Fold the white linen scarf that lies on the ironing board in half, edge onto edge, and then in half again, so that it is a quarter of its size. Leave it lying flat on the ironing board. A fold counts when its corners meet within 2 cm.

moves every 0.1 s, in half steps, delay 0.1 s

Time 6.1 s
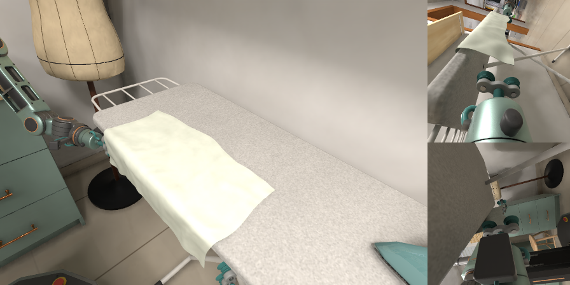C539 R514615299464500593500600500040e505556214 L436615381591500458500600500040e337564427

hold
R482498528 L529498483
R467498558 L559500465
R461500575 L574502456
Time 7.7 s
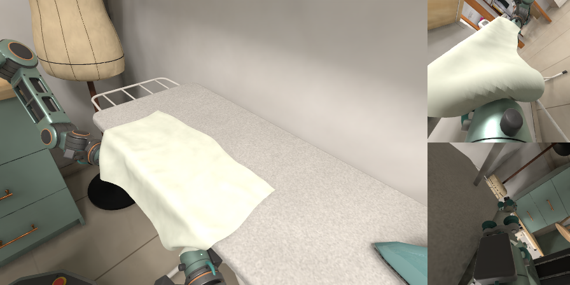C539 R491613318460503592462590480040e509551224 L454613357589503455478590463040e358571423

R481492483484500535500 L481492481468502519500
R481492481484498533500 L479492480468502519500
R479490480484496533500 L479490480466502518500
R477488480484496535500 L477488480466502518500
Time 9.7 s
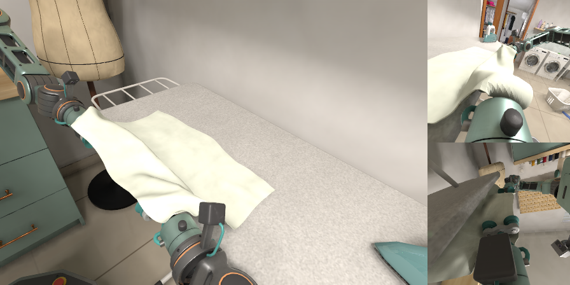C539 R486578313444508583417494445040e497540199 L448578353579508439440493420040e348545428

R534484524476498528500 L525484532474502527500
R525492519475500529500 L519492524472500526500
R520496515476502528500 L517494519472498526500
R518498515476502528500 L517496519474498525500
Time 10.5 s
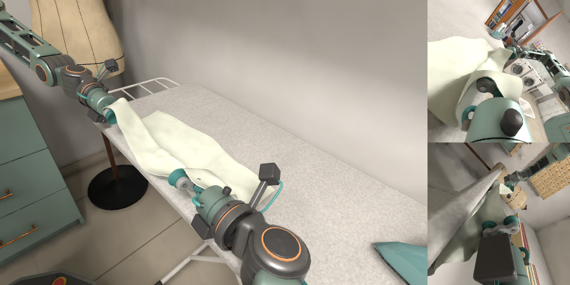C539 R496576320441513580430443457040e502535209 L456576361576513437453443432040e350541427

R510502508476506528500 L507502511474496525500
R512502508475504529500 L509502511474496525500
R513504511476504528500 L511502512474494527500e504508499
R516506514476506528500 L516506516474494527500
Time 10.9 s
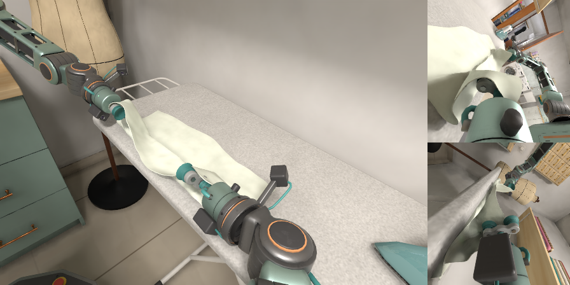C539 R498577322441515579442424472040e504535212 L458576364576515437468424444040e350542427

R524506521476508526500 L521508524476494526500
R541508533481506519500 L535508540482494521500
R557510543483504511500 L546508556490494518500
R566512548487504506500 L554510565494494513500
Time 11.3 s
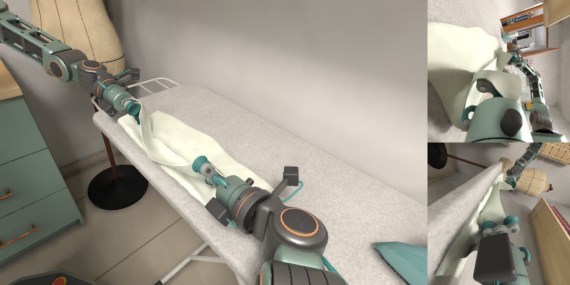C539 R506578328442519579453413486040e507535220 L465578372576519437483413454040e354542427

R566510548489504501500 L552508564501496511500
R563506537486502485500 L542504557518498517500
R562500523480498466500 L532498547538502526500
R549490506473492442500 L517492529562512534500
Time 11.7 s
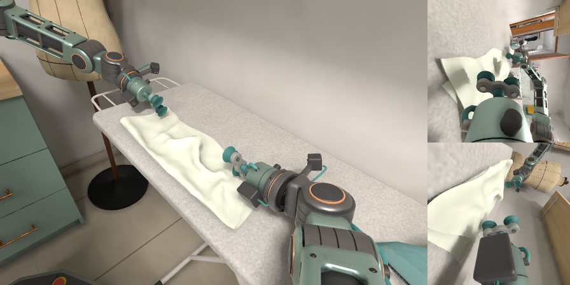C539 R520580336445532577445417495040e510531232 L474580384573535441494417444040e361535424

R534484493469482426500 L505486516580522538500
R527482484467472419500 L499482508589532543500
R525482481464466420500 L497482508588540545500
R525484481462460426500 L500482506581552547500
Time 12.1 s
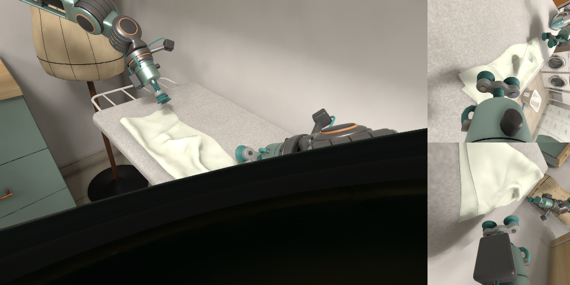C539 R526577334462573557410456496040e501504246 L475577386545581463495461408040e377505407

R523484483461458434500 L500484506571554546500
R515488488475472457500 L499490502545536530500
R506494496489488482500 L498496499519516513500
hold
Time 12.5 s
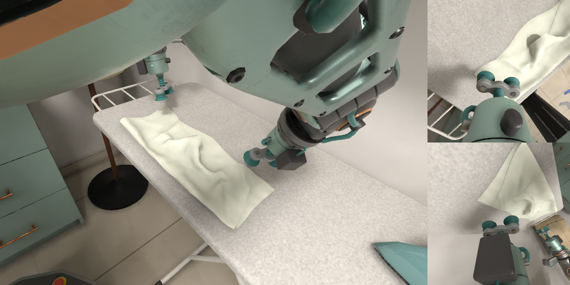C539 R529574332479591537403484483040e491490259 L475575387519597485476489404040e392494387

hold
hold
R499500497
R497500497 L499500497
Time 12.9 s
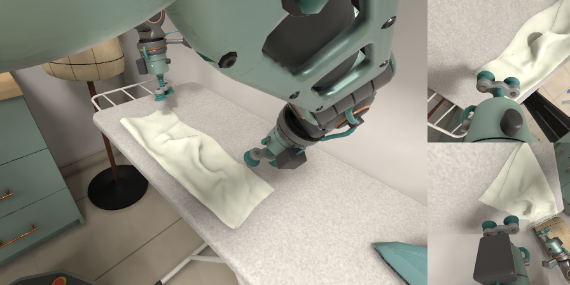C539 R529575332479591536403484482040e491490260 L475575387518597485475490404040e392494386

L499502497
R498502499
hold
hold
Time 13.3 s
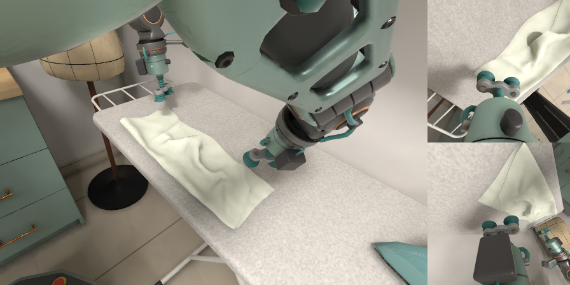C539 R529575332479591536403485482040e491490259 L475575387518597485475490404040e392494386

hold
R509494493484478480500 L501496503520532515500
R518490485469458462500 L502492505534568529500
R519490481467452461500 L508492503532590524500
R517498482474456472500 L509500503517598512500
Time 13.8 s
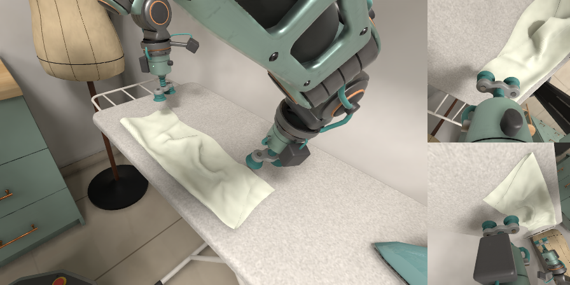C539 R531574330489597521406497466040e482485272 L475574388503600496448499415040e401493371

R513506486479460482500 L512508502507602505500
R513512487483466488500 L518514498502604501500
R513518487486472491500 L522520493500604500500
R511522487489476494500e490508535 L525522490500604500500
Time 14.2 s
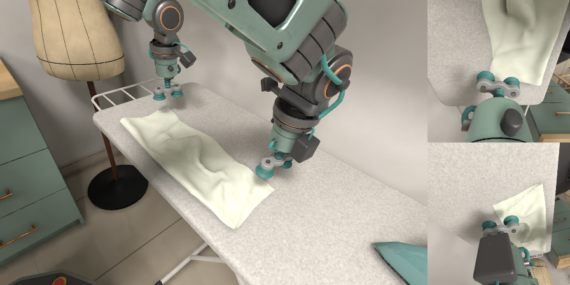C539 R534576327498600505419502442040e478485281 L478576388500600500404500472040e406495365

R506526489492482497500e497510528 L525524490500604500500
R503524491494486498500 L522524491500598500500e520526498
R502518494 L513518494500562500500
L505506498498524499500
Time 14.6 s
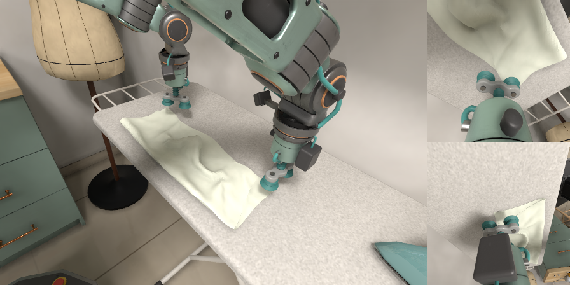C539 R535581324500600500427500432040e477487286 L483581385500600500409500541040e410499363

hold
hold
R500498500500498500500
hold
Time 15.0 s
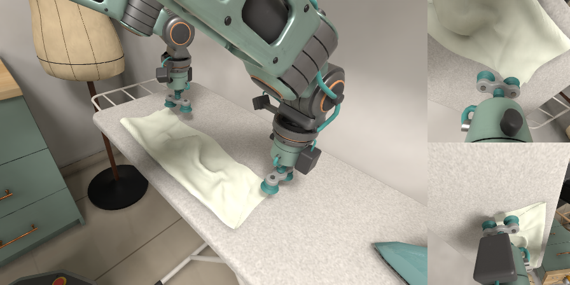C539 R535581325500600500427500432040e477487286 L483581385500600500411500545040e410500364

hold
L499498502
hold
hold
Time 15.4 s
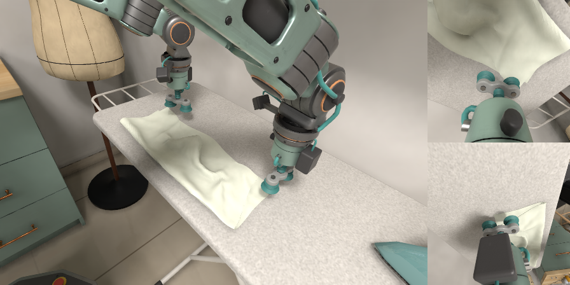C539 R536581325500600500427500431040e477487286 L483581386500600500411500545040e410499364

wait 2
Le499504510
L500500500e500508517
Le500512519
Le503514516
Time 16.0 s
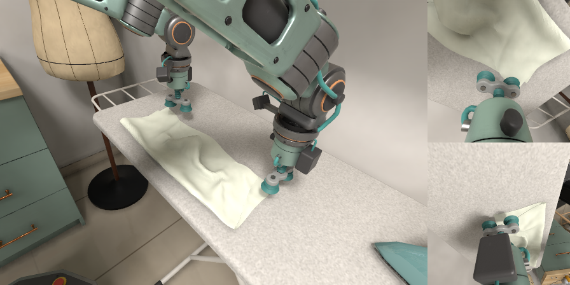C539 R536581325500600500427500431040e478487286 L483581386500600499411500545040e410501367

Le506518515
R485502507500498500500 L490502499502508501500
R453510526500492500500 L465512498502528501500e478482522
R429520539500488500500 L448522499503542499500e467470529
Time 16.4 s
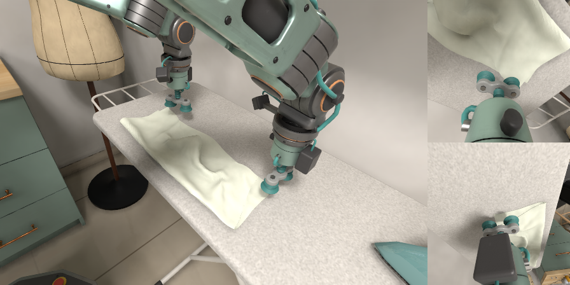C539 R534582326500600500428500430040e476486287 L482582385500600500413500549040e408501370

R425532540500486500500 L443534499500542500500
R443544531500490500500 L458542498500532500500
R472550514 L481548500
R498542499501504503500 L494540500500500500500
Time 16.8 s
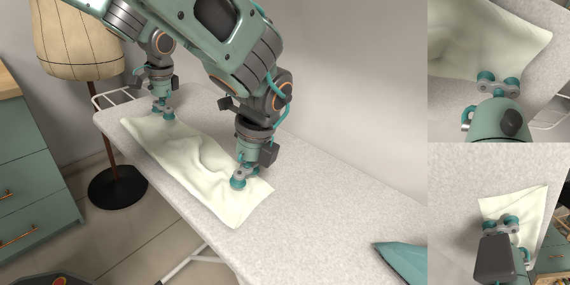C539 R520589333500600500434500425040e472487293 L472589385501600501429500570040e404499375

R513522487501516503500 L487522500499488502500
R516506478500524500500 L475506498500480500500
R517500474500528500500 L471500498500478500500
R518486479500524500500 L479486499500482500500
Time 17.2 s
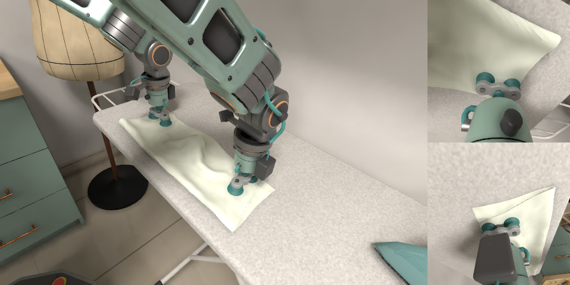C539 R522593330500600500426500433040e476488290 L469593385500600501422500563040e402498378

R515458486 L496458499
R515444486500500500500 L523444493500504500500
R524452481500492500500 L557452488500516500500
R534474474500488500500 L582474482500522500500
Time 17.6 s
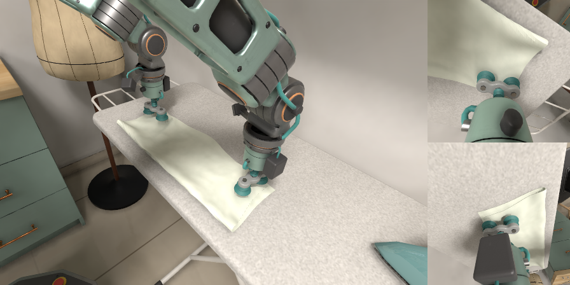C539 R525585327500600500421500438040e475484286 L470585384500600501421500561040e403496374

R543490473500486500500 L598490481500524500500
R537498479500490500500 L584498484500522500500
R517498489500494500500 L543498492
hold
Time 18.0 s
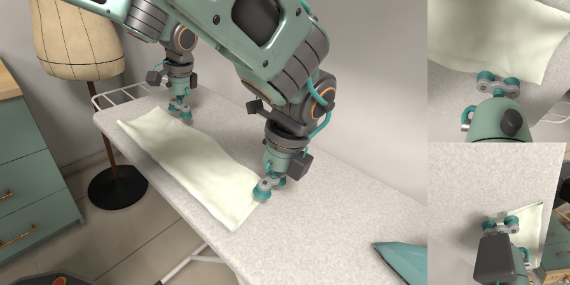C539 R533583322499600500427500432040e477485284 L488583381500600500431499573040e414506364

hold
hold
hold
hold
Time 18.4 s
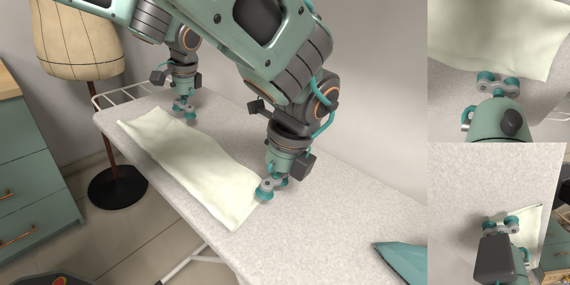C539 R533582322500600500427500432040e477485284 L488582381500600500431500573040e413505364

R502500501 L500500500
hold
L500502500
hold
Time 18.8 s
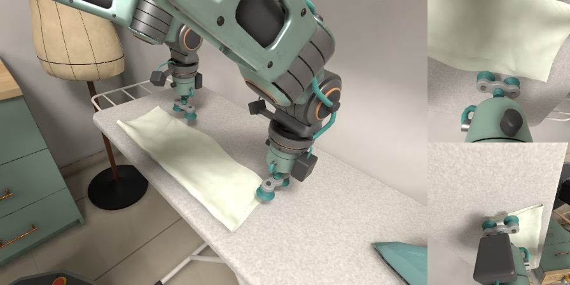C539 R533582322500600500427500432040e477485284 L488583381500600500431500573040e414506364

hold
hold
hold
Le503508503
R500502500 L500502500
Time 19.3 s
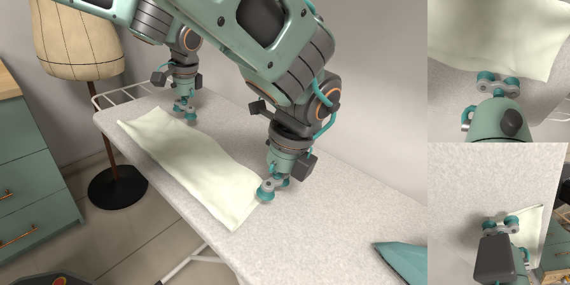C539 R533583322500600500427500432040e477485284 L488583381500600500431500573040e414506365

R497520501 L498518499
R493542502 L498538499499502502500
R491554501498500499500 L501552498
R499552504 L504554499500500500500
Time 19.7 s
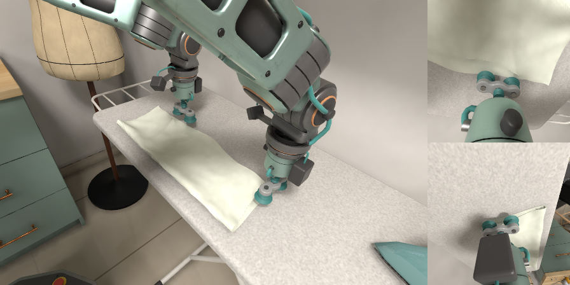C539 R532588322500600500427500432040e479488286 L488588381500600500432500573040e415510366

R522534510500490500500 L509536493501490498500
R549514519500480500500 L512514485500480500500
R565504527500474500500 L517504482500474500500
R569504534500472500500 L519504483500472500500
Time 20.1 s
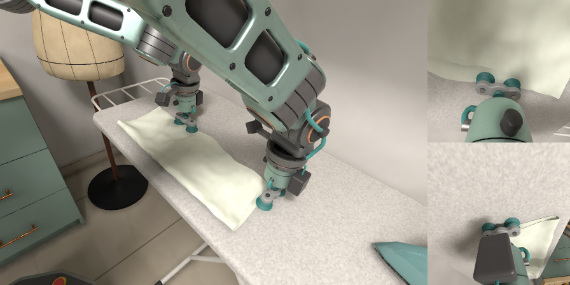C539 R538594325500600500433500425040e484496290 L489593379500600500425500567040e418514365

R564504541500470500500 L513504487500472500500
R560502548500470500500 L505502493500470500500e510518497
R551502554501468498500 L501502496500470500500e506516500
R545504560501468498500 L499504496499468502500
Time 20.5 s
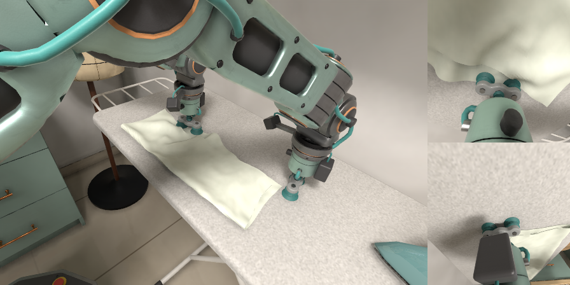C539 R551593333499600500450500413040e490508294 L491593377500600500413500550040e419517364

R538504568498468499500 L497504497499468502500
R531504570498470499500 L493502495500470500500
R517504548500480500500 L494502498500480500500
hold
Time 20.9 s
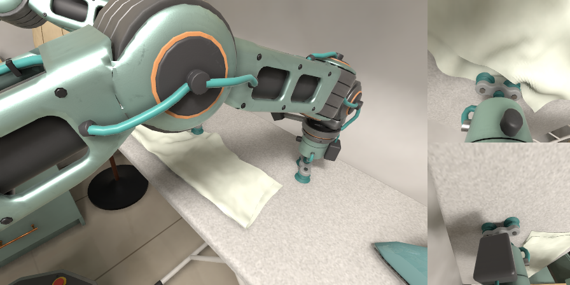C539 R558594346500600499469499405040e493524299 L491594376500600500405500531040e419517365

R501500504
hold
R499504502 L500504500
R497500501 L500504500500502500500
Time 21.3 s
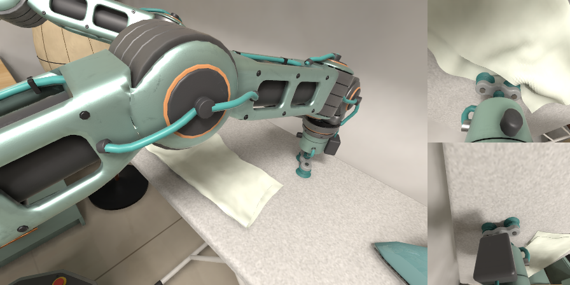C539 R558594347500600500470500404040e493524299 L491593376500600500404500529040e419518365

R490482499 L501504503500516500500
R479460493 L504502508500532500500
R469452481500502500500 L501500509500542500500
R462458470500506500500 L499500508500542500500
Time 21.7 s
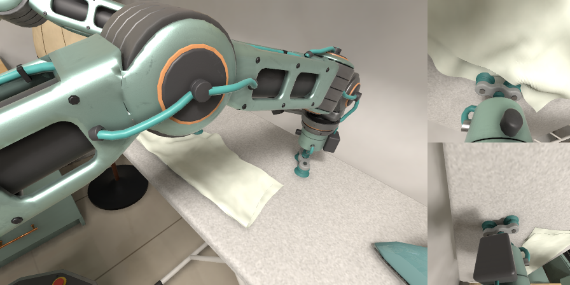C539 R555589346500600500471500404040e490515298 L491594377500600500410500543040e419517364

R455470459500518500500 L494502511500540500500
R452478456500530500500 L492502512500536500500
R449486453500538500500 L488502515500530500500
R448492455500540500500e467438478 L488500515500524500500
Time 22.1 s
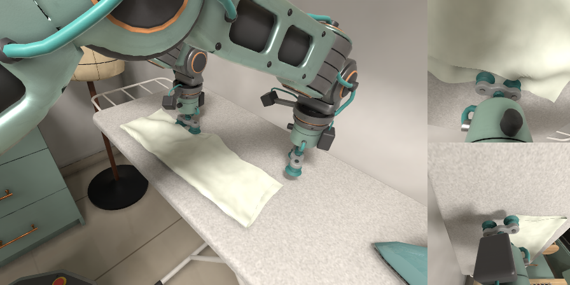C539 R546583338500600500456500410040e483498293 L490594379500600500424500565040e417515366

R455496459499536502500e472452482 L494482511500516500500
R465498467499530502500 L499460508500508500500
R470500471499526502500 L502446505500504500500
R471500473500524500500 L503446503
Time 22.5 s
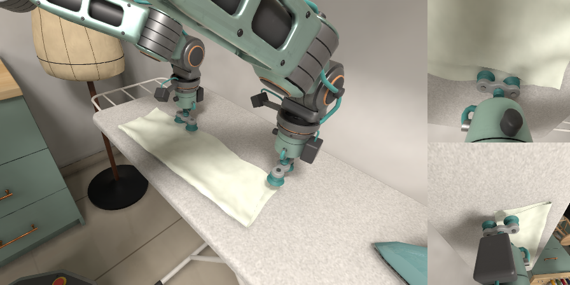C539 R537583330500600500436500423040e478489289 L489589381500600500431500572040e416510365

R479500482500514500500 L502464501
L500486500
L500498500
hold
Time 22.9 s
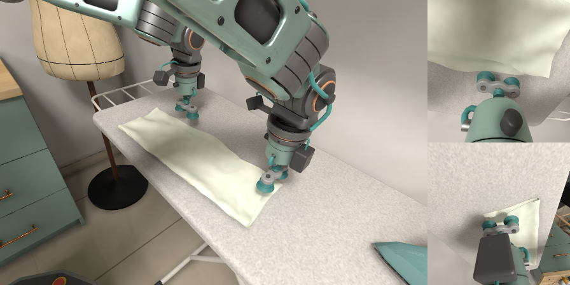C539 R534582326500600500430500429040e477487288 L489582381500600500431500573040e415509364

hold
hold
R498498499
R498498499 L497500501
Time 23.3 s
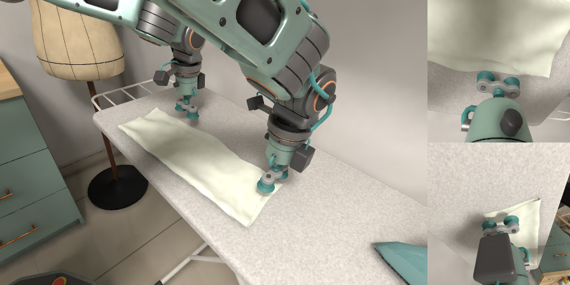C539 R534583326500600500430500429040e477487288 L489582381500600500431500573040e415509364

hold
R500498500500502500500
hold
hold
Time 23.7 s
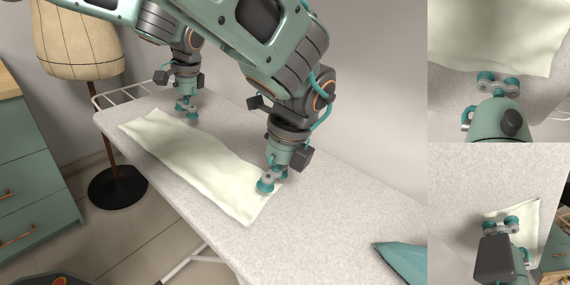C539 R534582326500600500429500429040e477487288 L489582381500600500431500573040e415508364

R494500506500464500500
R486502510500428500500
R483502511500412500500
R483502511500410500500
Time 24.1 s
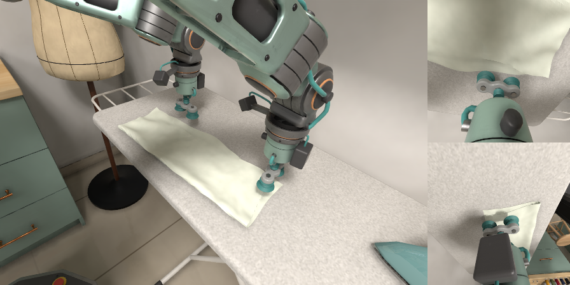C539 R532583328500600500456500410040e474487291 L489582381500600500431500573040e415508364

R483502511500410500500
R483504511499412502500
R483506513499412502500
R483508513500412500500
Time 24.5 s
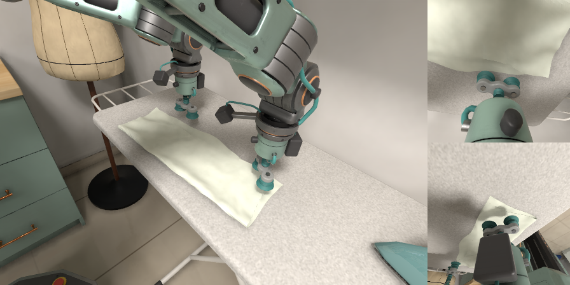C539 R529583330500600500518500402040e470488296 L489582381500600500431500573040e415508364

R483516511500412500500
R483526511500418500500
R489540507500448500500e495528534
R496546501500480500500
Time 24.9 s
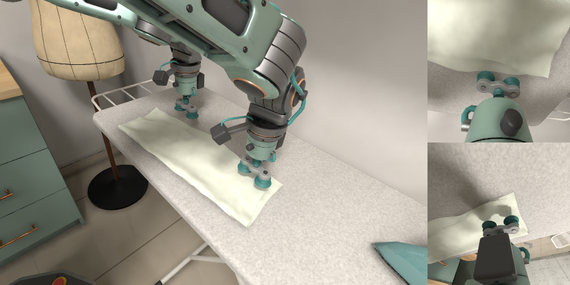C539 R525588332500600500571500429040e467491303 L489582381500600500431500573040e415508364

R493532489500500500500
R488512475500508500500
R484500467500512500500
R483494469502512501500
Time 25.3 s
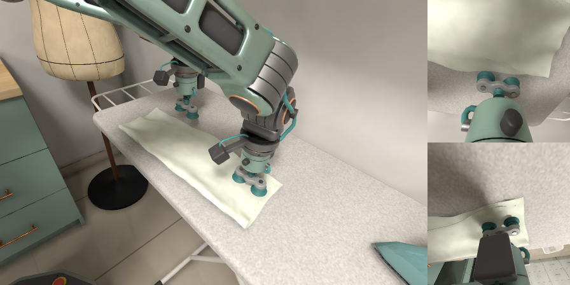C539 R524593329500600500571500429040e466492304 L489582381500600500431500573040e415508364

R491474482
R504450499500502500500
R528452522498496499500
R549470542498490499500
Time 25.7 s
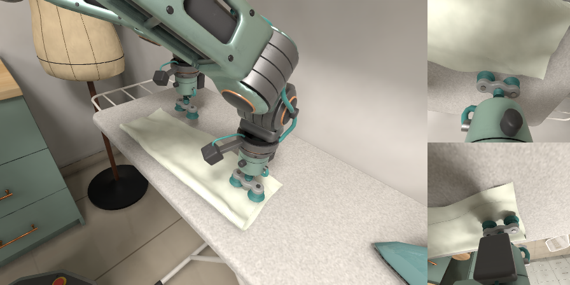C539 R523586327500600500568500427040e465488301 L489582381500600500431500573040e415508364

R562490553500488500500
R562498553500490500500
R539500533500494500500
hold
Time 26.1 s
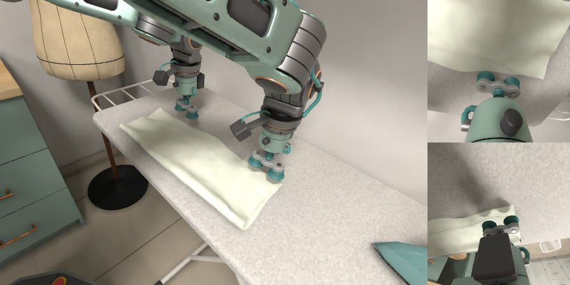C539 R535584337500600500573500432040e474496301 L489583381500600500431500573040e415508364

R499496502
R498498499 L498498499
R500504500500502500500 L500504500500504500500
R497522497500516500500 L500528494500514500500
